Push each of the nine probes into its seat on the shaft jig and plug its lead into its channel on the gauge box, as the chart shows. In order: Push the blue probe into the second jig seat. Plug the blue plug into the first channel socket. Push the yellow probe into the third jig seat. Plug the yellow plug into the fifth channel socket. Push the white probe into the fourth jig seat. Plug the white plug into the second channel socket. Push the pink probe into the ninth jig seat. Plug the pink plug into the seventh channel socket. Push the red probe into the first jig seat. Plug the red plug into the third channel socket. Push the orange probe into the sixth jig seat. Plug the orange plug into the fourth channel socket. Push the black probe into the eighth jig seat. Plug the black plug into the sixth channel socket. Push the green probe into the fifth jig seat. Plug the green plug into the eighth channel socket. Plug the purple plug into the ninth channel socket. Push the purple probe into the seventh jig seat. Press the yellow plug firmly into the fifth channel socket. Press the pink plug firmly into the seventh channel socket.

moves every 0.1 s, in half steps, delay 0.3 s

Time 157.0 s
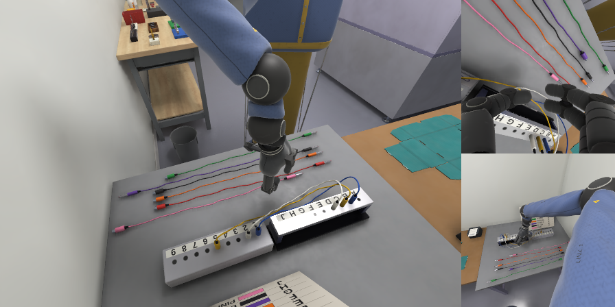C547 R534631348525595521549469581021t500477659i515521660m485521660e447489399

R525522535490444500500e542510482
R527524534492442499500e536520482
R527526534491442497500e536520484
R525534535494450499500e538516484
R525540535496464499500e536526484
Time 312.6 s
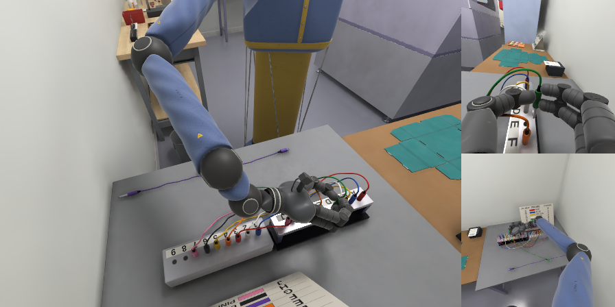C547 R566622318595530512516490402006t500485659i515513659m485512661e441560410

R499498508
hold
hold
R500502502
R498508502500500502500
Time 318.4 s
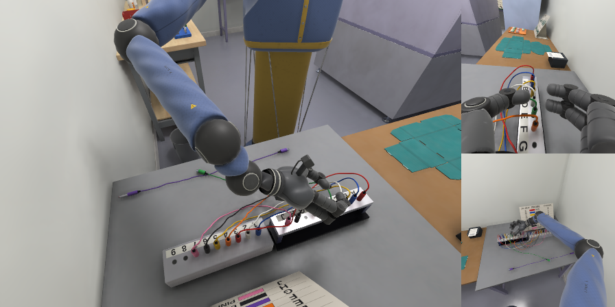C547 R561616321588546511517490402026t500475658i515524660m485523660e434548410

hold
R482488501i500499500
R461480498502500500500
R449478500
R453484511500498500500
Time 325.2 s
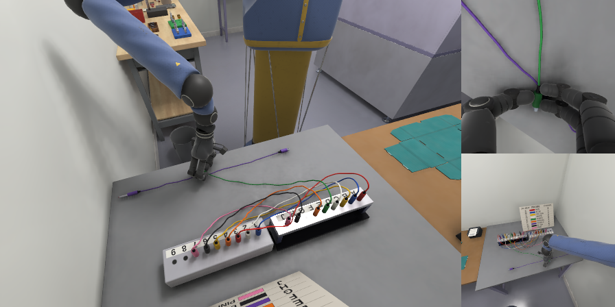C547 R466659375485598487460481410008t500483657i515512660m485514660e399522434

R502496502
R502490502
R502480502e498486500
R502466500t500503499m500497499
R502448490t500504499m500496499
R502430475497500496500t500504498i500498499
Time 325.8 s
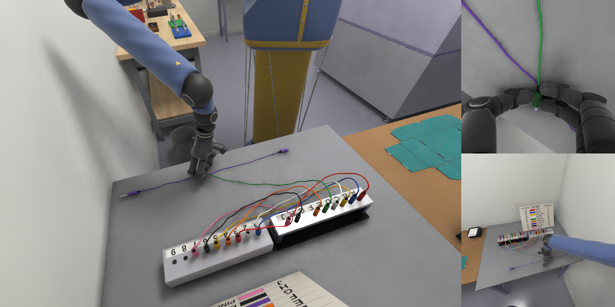C547 R466659375484598486460481410008t500483658i515511660m485513660e399522434

R500418443489500481500t500505498i500497499m500495498e466464544
R498416419483498466500t500506497
R495420398477498455500i500496499m500494498
R495432389474498451500e442518588
R494440382474498447500e458524569
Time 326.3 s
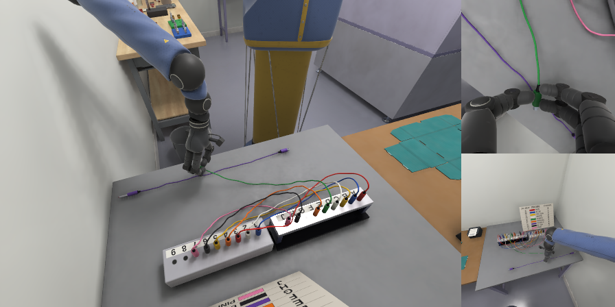C547 R466643366492598481459480411007t500483659i515511660m485513660e395514438

R496442377474498445500e468534557
R496442377474496445500e480544541
R496444377473496443500e493548519
R496454377473496443500t500507496i500496498m500494496e505562503
R495456375473496443500e518572483
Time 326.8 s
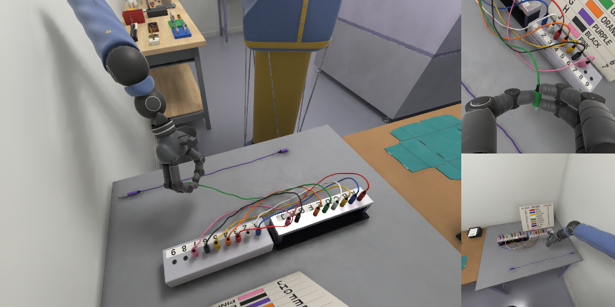C547 R466626336534586463452482414007t500483659i515511660m485513661e384516455

R495460373475496443500e535584462
R498474377475496443500e551600448
R500522403478496449500
R501568437482496458500
R500588472488500475500
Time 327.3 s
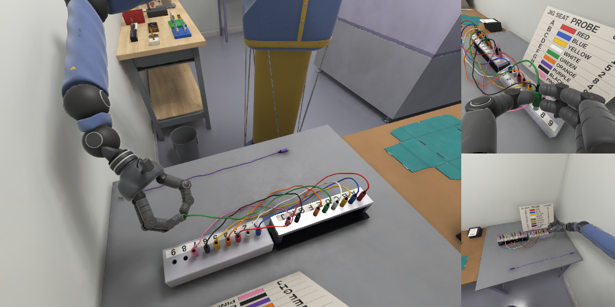C547 R465614303570552451449490415006t500483659i515510660m485513661e387530452

R501584494492502489500
R503564504
R505548503
R502522500
hold
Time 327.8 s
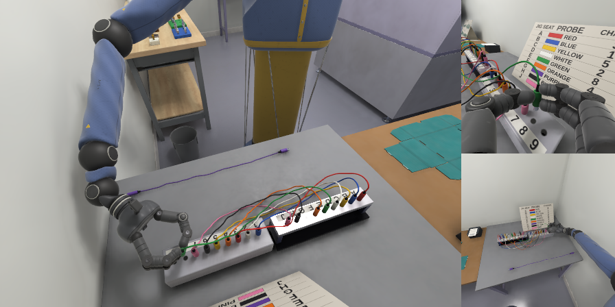C547 R464630291582528450449494414006t500483659i515510660m485513661e401554442

R502498502500502500500
hold
hold
R500500502504502499500
R500504502506502497500
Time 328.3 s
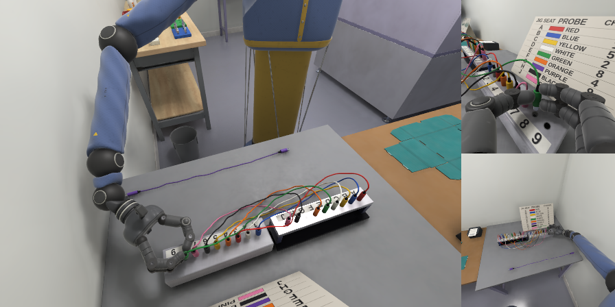C547 R464635291581527449448493415006t500483659i515510660m485513661e403559442

R500508502
R502508502502500500500
R500506502
R500504502
R502504502
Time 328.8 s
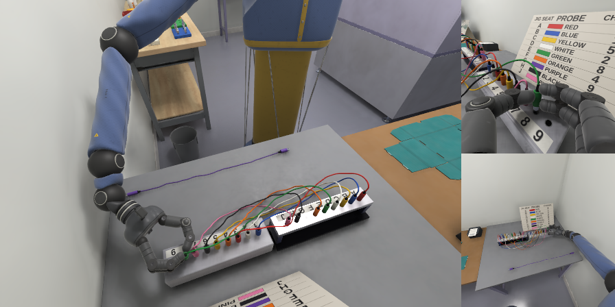C547 R464637291581528449447496415006t500483659i515510660m485513661e404560442

R502504502
Re510502488
hold
R502500502
hold
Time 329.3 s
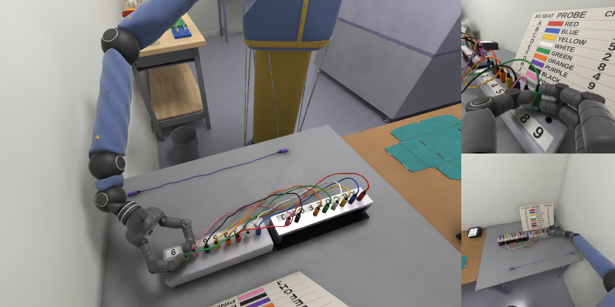C547 R464638291581528449447497415007t500483659i515510660m485513660e405561441

hold
R499500504
R495498507
R491500509
R489500510
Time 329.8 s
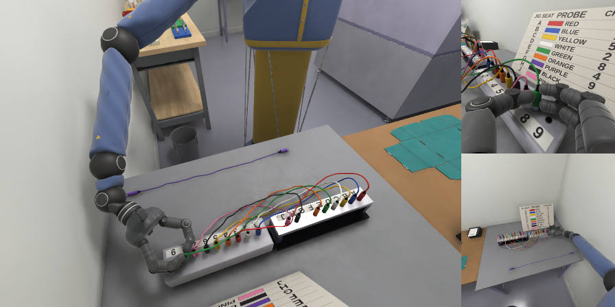C547 R464638291581528449447497415007t500483659i515510660m485513660e405560441

R491502507
R495502505
R499504504
Ri500495498m500493497
hold
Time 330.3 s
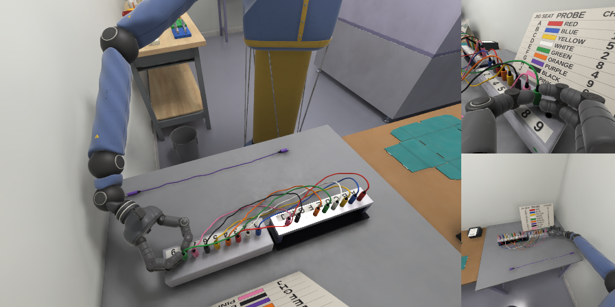C547 R462639292581528449447497415007t500483659i515510660m485513661e404560442

hold
R499502504t500510494i500493496m500491495
R497504505t500511494m500490495
R497506505i500492496
R499508504t500512493
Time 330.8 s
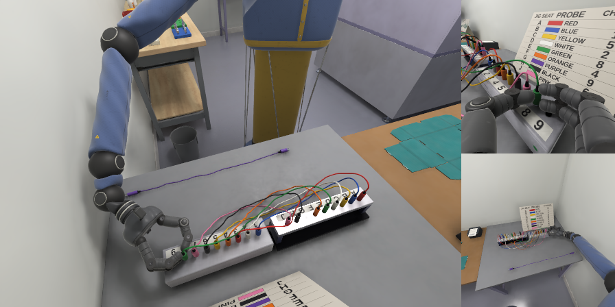C547 R462639292581528449447497415006t500483659i515510660m485513661e404560442

R499512504
R499514504
hold
R498510502502500502500
R498506502508500511500
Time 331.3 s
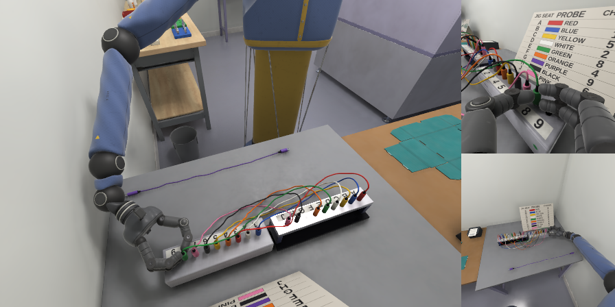C547 R462640292581527449447496415006t500483660i515510660m485513661e404561442

R499506504515500522500
R497504505519500532500
R495504507521500535500
R495504507524500537500e506416459
R497504507526500539500
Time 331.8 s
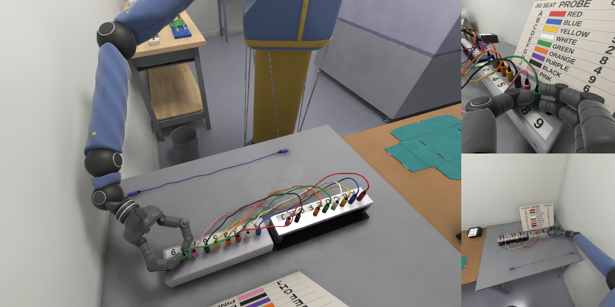C547 R462640292578539451448497415006t500483660i515509660m485513661e404556440

R499504504526500541500
R499506504524500539500
R497506505516500526500
hold
hold
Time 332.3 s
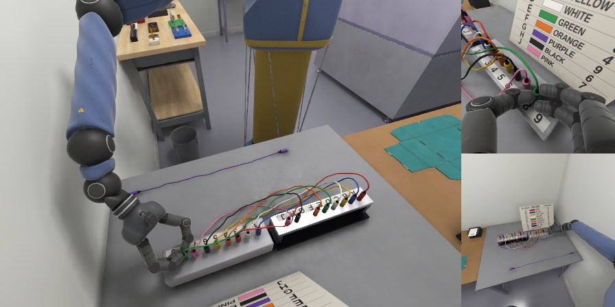C547 R462640292560570462449498414001t500483660i515510658m485503656e405534430

R497506505m500499500
R503502504t500508494i500496499m500504501
R503500504t500499497i500506501m500513503
R503498504t500493500i500512502m500519504
R499492506t500491501i500514502m500516503
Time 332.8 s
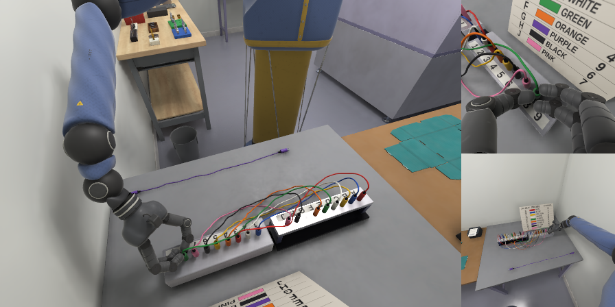C547 R461640292555576466449498414001t500483660i515510658m485503656e408529426

R497484509t500493500i500514503
R493474509t500497499i500505501
R490470512
R484466515i500499500e489482510
R478460515i500499500e487474510
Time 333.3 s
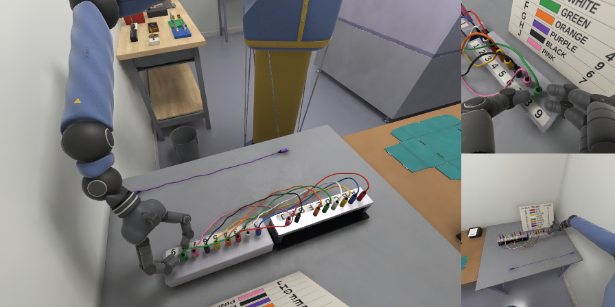C547 R461638293554577466448498414026t500475659i515524660m485522660e406528427

R482440515
R486426512
R493444507
R499478504
hold
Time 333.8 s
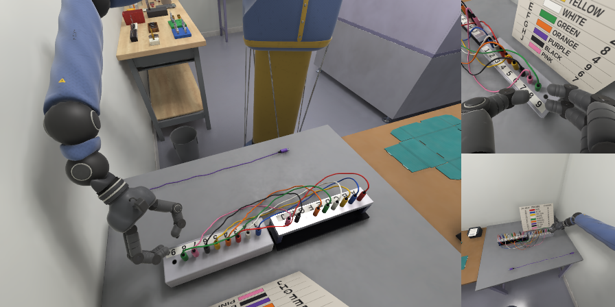C547 R456627297554576465448498414027t500475658i515524660m485523660e401521431

hold
R508488523498496502500m500499500
R515480548497492505500t500501500i500499500
R527480561490476512500e481474521
R542490562485458519500e496462501
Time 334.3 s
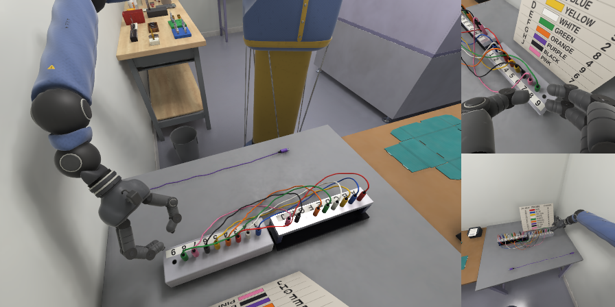C547 R455623297554577466449498414027t500475658i515524660m485523660e400517433

R547498558481450523500
R549504555481448523500m500501500
R548506553483448521500
R548504551483446519500
R546506554483446519500e517468481
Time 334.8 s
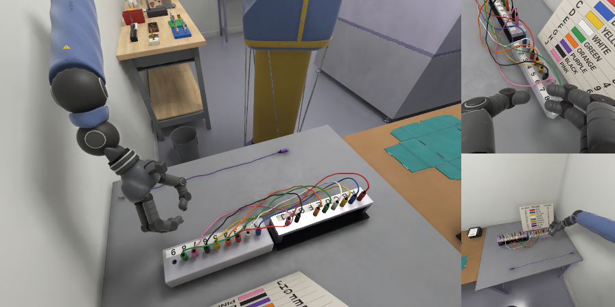C547 R464621312552580472478481404025t500476658i515523660m485522660e395509438

R548506551483446519500e519464479
R550506551482446517500e523468476
R550506551482446517500e521470479
R548506549482448515500
R548510551484446515500e517498481
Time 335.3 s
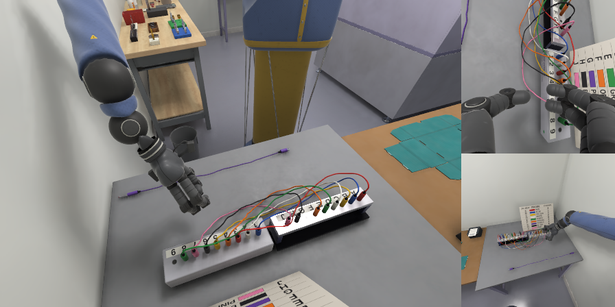C547 R476623326549585482528465411025t500476659i515523660m485523660e398500435

R548508549484446515500e517500481
R548508549484446515500e517494481
R550508547484446513500e514504484
R550506547484444513500e515504481
R548510549485444510500e523492476
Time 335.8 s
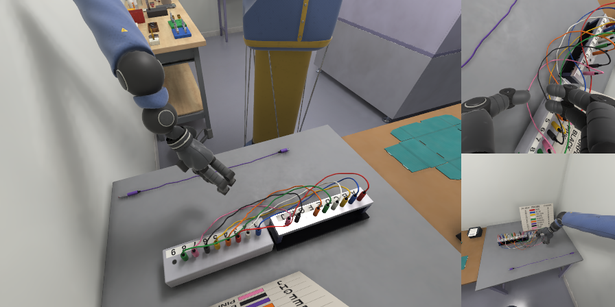C547 R488626338543590490570459442025t500476659i515523660m485523660e402495432

R548506547485444510500e525496476
R548508549485444510500e521510479
R550508549485444510500
R548508547485444508500
R548510547485444508500
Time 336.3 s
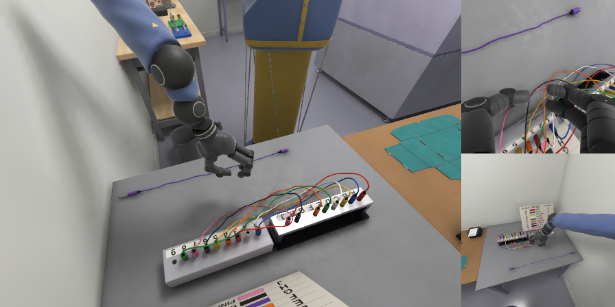C547 R500629351537593497592463490025t500476659i515523660m485523660e406493427

R548510547487444508500e540482468
R548508547487444508500e530498473
R548508547487444506500e523516478
R546510548489444506500
R545510546489444506500
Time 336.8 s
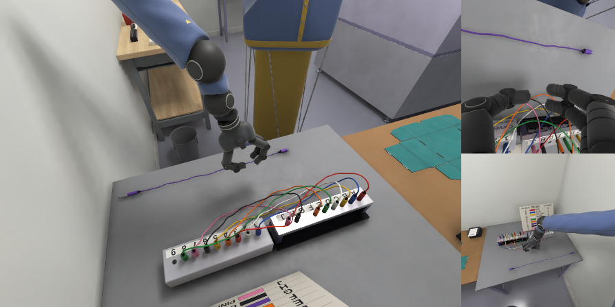C547 R512632363530595502586472542025t500476659i515523660m485523660e414491420

R548510547489442506500
R548510547489442506500
R546512548489444506500
R545512546488444504500e533518475
R546512548488442504500e533524475
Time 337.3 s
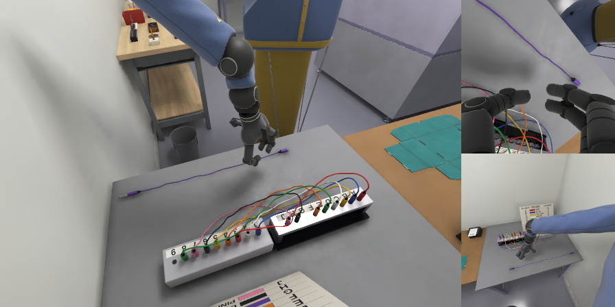C547 R523635375523597505554483582025t500476659i515523660m485523660e422491413

R545514546490442503500
R545514546490444503500
R545518546490444503500e543522473
R546520548490446503500e535538477
R544530548492456503500e535544477
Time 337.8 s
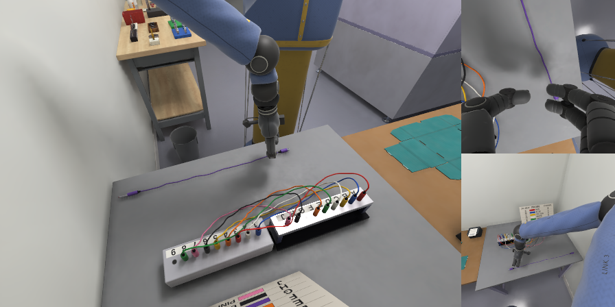C547 R535639387517598505506494600025t500476659i515523660m485523660e433492406

R538534541496472501500
R531536534498488500500
R522530523
R512518514500500500500
hold
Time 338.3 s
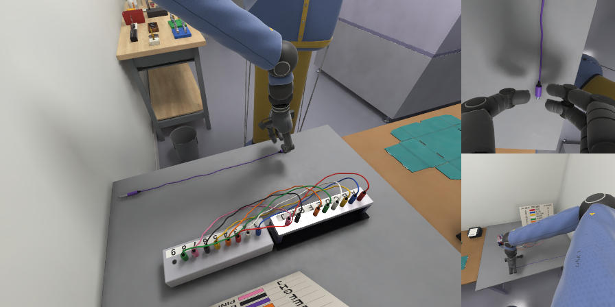C547 R545647398513599505469499595025t500476659i515523660m485523660e444500399

hold
R502496502
R504498501
R504506499
R506514497500502500500
R506518497
